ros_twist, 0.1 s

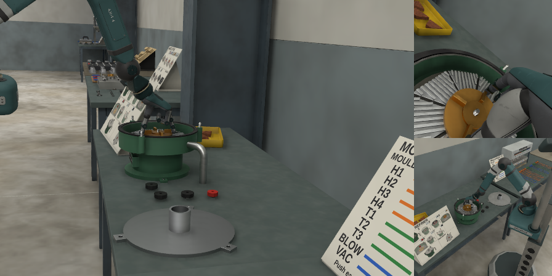R 592 56 144, 0 13 -99, 99 -11 -1, 65, tips 15 -6 125, 15 103 125, 6 45 63. Base. Camera 7 -1385 482, 46 86 -23, 89 -46 4

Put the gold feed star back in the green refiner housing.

twist: {linear: {x: 0.007, y: 0.000, z: 0.014}, angular: {x: 0.00, y: 0.00, z: 0.00}}
gripper: {position: 0.063}
thumb: {thumb_x: 0.000, thumb_y: 0.000, thumb_z: 0.000}
index: {index_x: 0.002, index_y: -0.021, index_z: 0.001}
middle: {middle_x: 0.000, middle_y: 0.000, middle_z: 0.000}
cmd_vel: {linear: {x: 0.000, y: 0.000}, angular: {z: 0.00}}
